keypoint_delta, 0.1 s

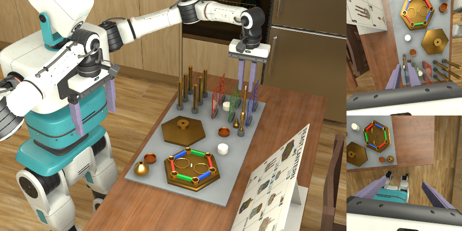R -237 829 1067, 0 100 0, -57 0 -82, 128. L 246 886 1321, 0 100 0, -93 0 36, 24. Base. Camera 1997, -1 61 79, 100 1 0

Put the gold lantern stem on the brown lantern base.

L499528501501500500500500499 B500500500
